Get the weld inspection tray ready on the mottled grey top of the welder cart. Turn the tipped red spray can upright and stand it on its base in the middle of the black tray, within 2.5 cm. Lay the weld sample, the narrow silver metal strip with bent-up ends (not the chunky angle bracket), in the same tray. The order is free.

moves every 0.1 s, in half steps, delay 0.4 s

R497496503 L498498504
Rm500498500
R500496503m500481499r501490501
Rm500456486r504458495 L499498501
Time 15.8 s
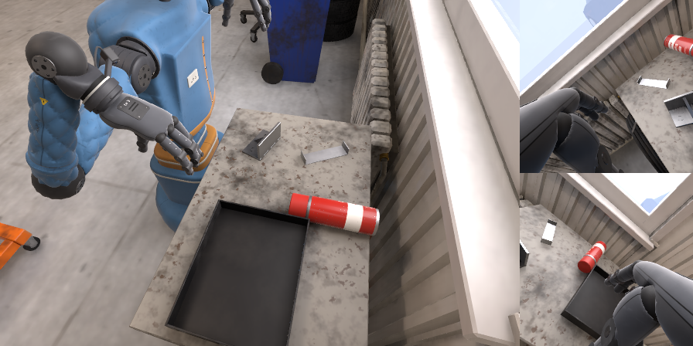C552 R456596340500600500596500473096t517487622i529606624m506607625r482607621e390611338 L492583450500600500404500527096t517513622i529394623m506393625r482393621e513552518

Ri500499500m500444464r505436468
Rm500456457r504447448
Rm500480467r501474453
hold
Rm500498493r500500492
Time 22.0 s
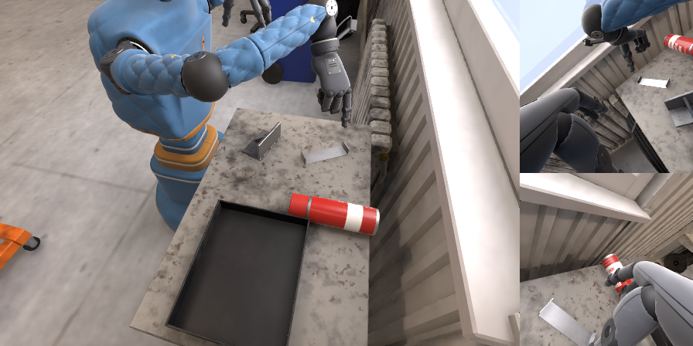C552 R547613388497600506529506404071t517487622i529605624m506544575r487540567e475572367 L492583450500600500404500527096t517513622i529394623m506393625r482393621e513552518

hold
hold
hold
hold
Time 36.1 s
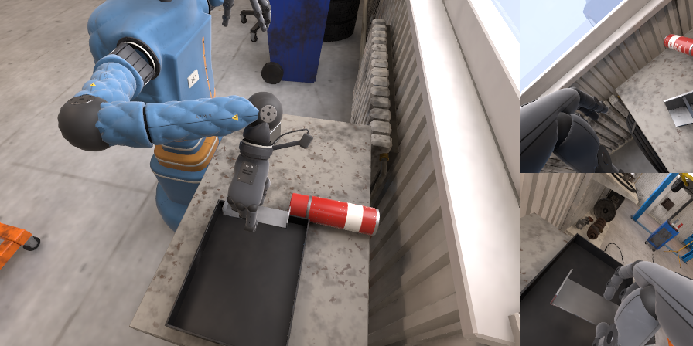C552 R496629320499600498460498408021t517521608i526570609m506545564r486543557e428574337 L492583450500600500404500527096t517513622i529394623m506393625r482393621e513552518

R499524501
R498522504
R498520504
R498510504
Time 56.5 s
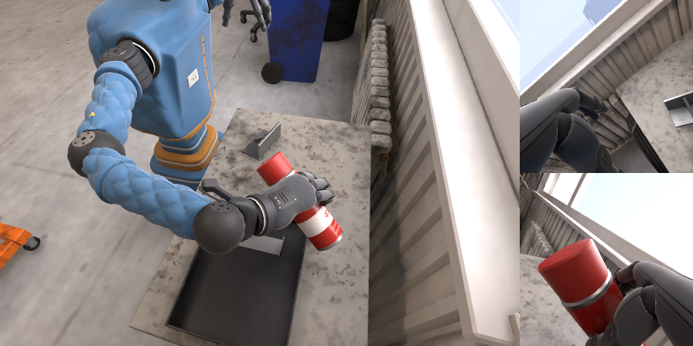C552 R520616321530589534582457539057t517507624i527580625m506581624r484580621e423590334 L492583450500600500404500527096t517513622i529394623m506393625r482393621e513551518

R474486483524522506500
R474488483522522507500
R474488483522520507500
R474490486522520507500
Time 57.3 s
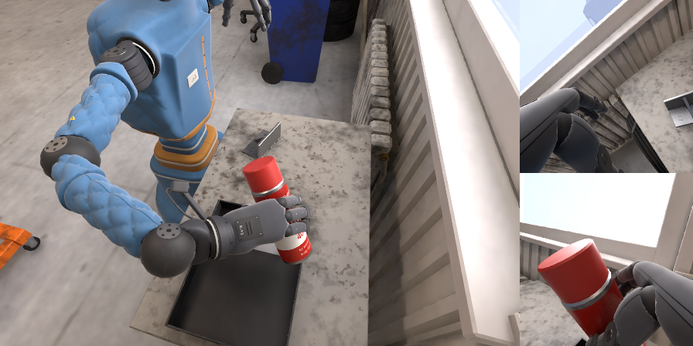C552 R509612313535577554592461496057t516507624i527580625m506581624r484580621e410591333 L492583450500600500404500527096t517513622i529394623m506393625r482393621e513551518

R475496484521518505500
R475496484519518507500t505542491i498476495
R475496484519518507500
R477496483519518507500
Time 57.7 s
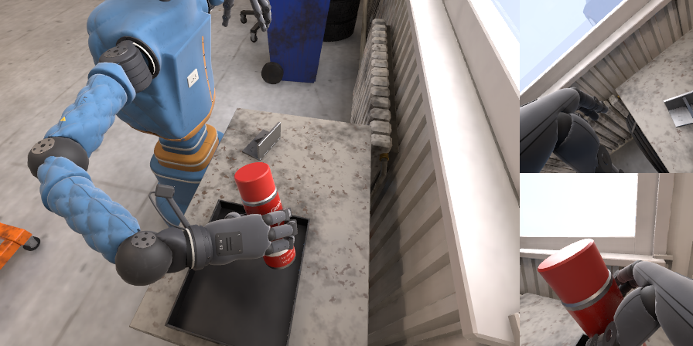C552 R504611309540569561592469475057t516507624i527580625m506581624r484580621e404592333 L492583450500600500404500527096t517513622i529394623m506393625r482393621e513551518

R477498483518518505500
R480500483518516505500
R480504486518516505500
R481506490518516505500
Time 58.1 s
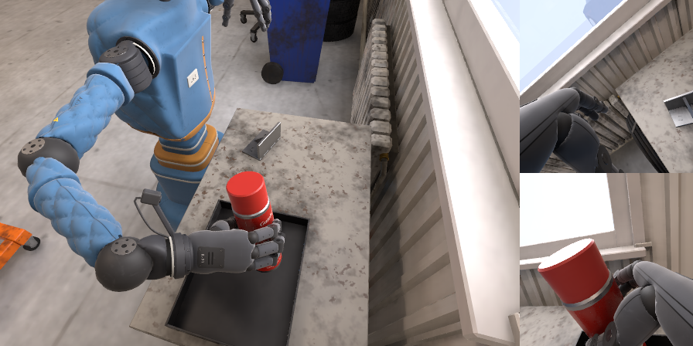C552 R499611305546561565588479458057t516507624i527580625m506581624r484580621e398593334 L492583450500600500404500527096t517513622i529394623m506393625r482393621e513552518

R482508492515516505500
R483510493514514504500
R488512495511510503500
R489514497507506502500e501508501
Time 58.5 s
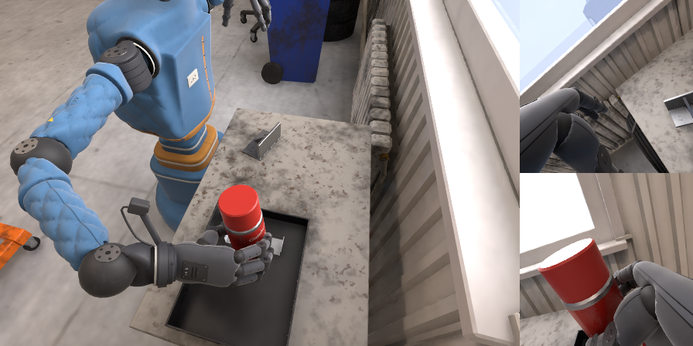C552 R495612301551554567583488446057t516507624i527580625m506581624r484580621e394593335 L492583450500600500404500527096t517513622i529394623m506393625r482393621e513552518

R493512498e506508500
R494510500
hold
hold
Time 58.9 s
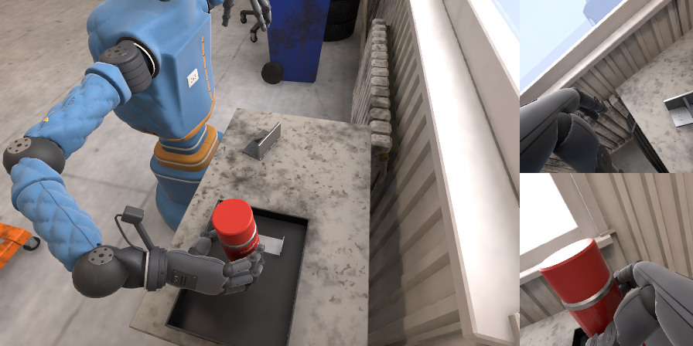C552 R492615298557547567577499436057t516507624i527580625m506582624r484580621e390594336 L492583450500600500404500527096t517513622i529394623m506393625r482393621e513552518

hold
R500496503
hold
R499502501499500501500
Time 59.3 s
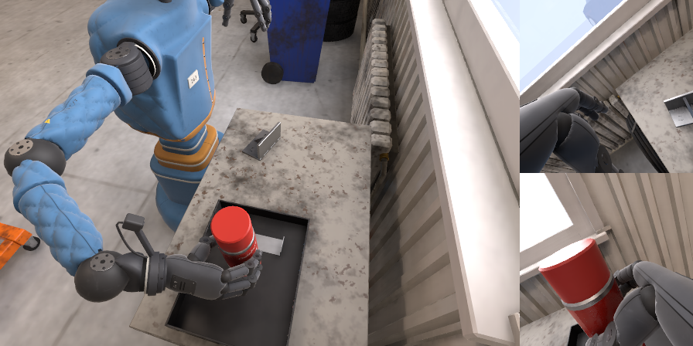C552 R491618298558547567576500435057t516507624i527580625m506582624r484580621e390595336 L492583450500600500404500527096t517513622i529394623m506393625r482393621e513552518

R500508503t506542490r500494499
R500512503499500501500
R498514504497500503500
R498514504496500501500
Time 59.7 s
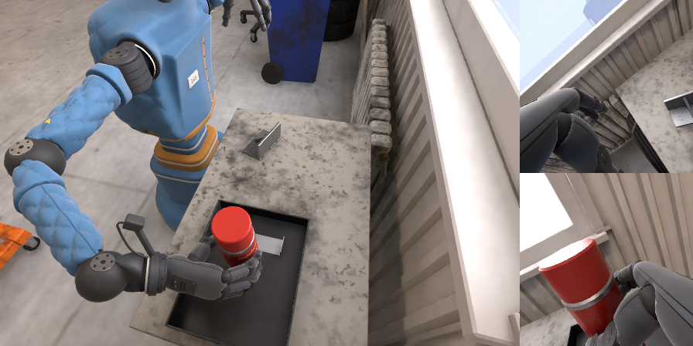C552 R491619298557547567576500435057t516507624i527580625m506582624r484580621e390595336 L492583450500600500404500527096t517513622i529394623m506393625r482393621e513552518

R498510504
R498508504499500501500
R498510504499500501500
R500508503
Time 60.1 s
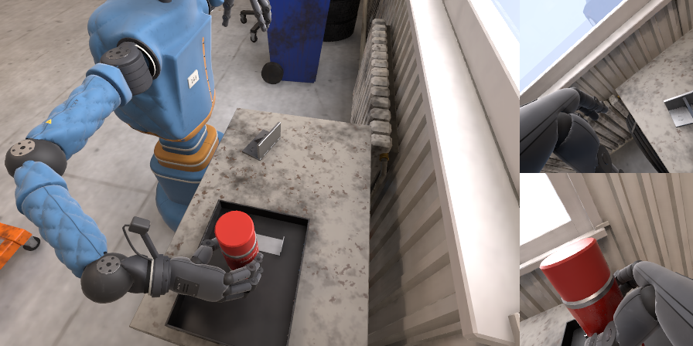C552 R491623298557549566576500435057t518508624i527580625m506581624r484579620e390595336 L492583450500600500404500527096t517513622i529394623m506393625r482393621e513552518

R500506503
R497504503
R497502503
R500500503
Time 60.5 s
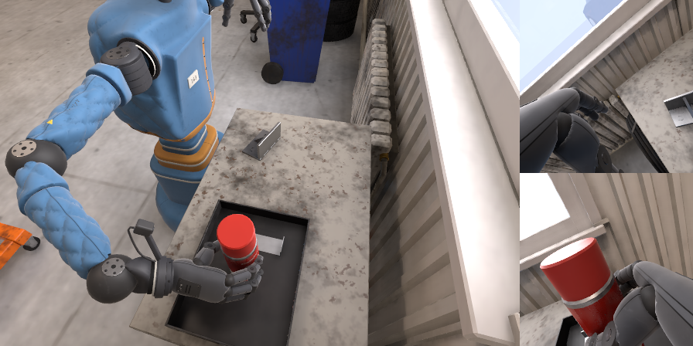C552 R491626298557550566576499435057t518508624i527580625m506581624r484579620e391595336 L492583450500600500404500527096t517513622i529394623m506393625r482393621e513552518

R500500503t503542491m500487498r500495500
hold
hold
R498498504t502532495i499482497m500490498r500496500
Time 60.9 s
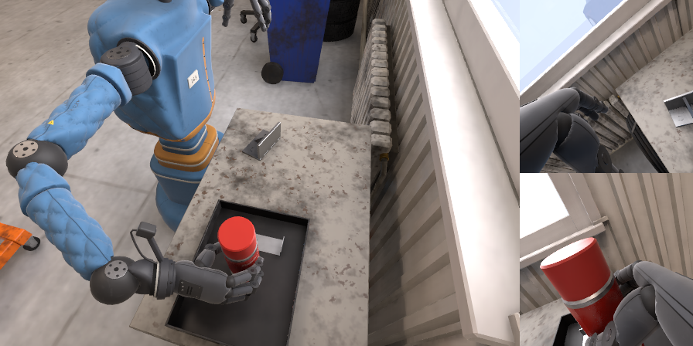C552 R491628298557550566576499435057t518508624i527580625m506581624r484579620e391595336 L492583450500600500404500527096t517513622i529394623m506393625r482393621e513552518

Rt501511500i500494500m500497500r500499500
Rt500499500i500501500m500501500r500501500
hold
Rt500499500i500502500m500502500r500502500
Rt500499500i500502500m500503500r500503500
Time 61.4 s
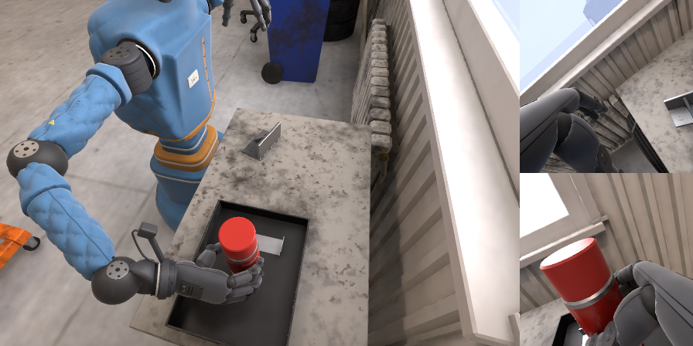C552 R491629298557550566576499435057t517507624i527580625m506581625r484579621e391595336 L492583450500600500404500527096t517513622i529394623m506393625r482393621e513552518

Rt500496500i501506500m500506500r499506500
Rt500493499i501511500m500511500r499511500
Rt500490499i501514500m500514500r499514500
Rt500488499i501515500m500517500r499514500
Rt500489499i501512499m500514500r499512500
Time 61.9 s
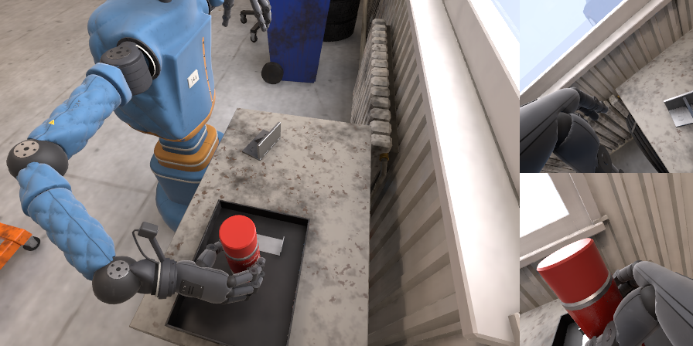C552 R491629298557550566576499435063t517504624i527583625m506584625r484582621e391595336 L492583450500600500404500527096t517513622i529394623m506393625r482393621e513552518

Ri501508499
Rr499507500
hold
hold
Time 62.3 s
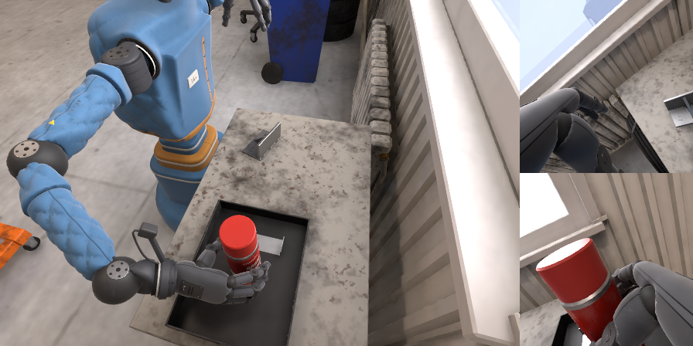C552 R491629298557550566576499435088t517494623i528598625m506599625r483596621e391595336 L492583450500600500404500527096t517513622i529394623m506393625r482393621e513552518

hold
hold
hold
hold
hold
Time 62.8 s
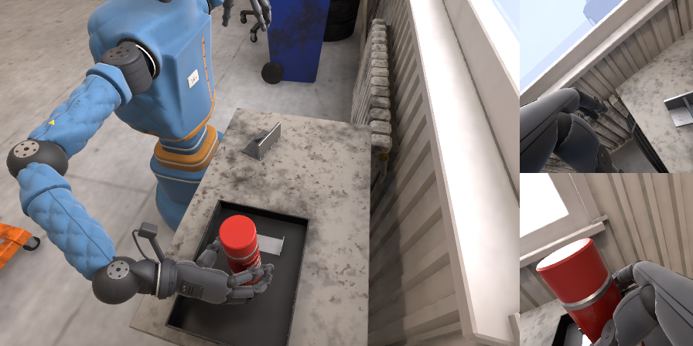C552 R491629298557550566576499435096t517487622i529604624m506607625r482607621e391595336 L492583450500600500404500527096t517513622i529394623m506393625r482393621e513552518

hold
hold
R499496501
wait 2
R492494494
R485492486
R480490480
R476486476
R472486474
R469484471
R466482471
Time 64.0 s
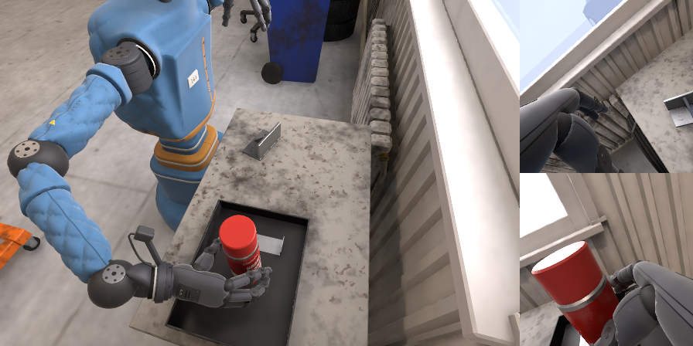C552 R490629296557550566576499435096t517487622i529604624m506607625r482607621e392595336 L492583450500600500404500527096t517513622i529394623m506393625r482393621e513552518

R466478474
R465476475
R462476478
R461474484
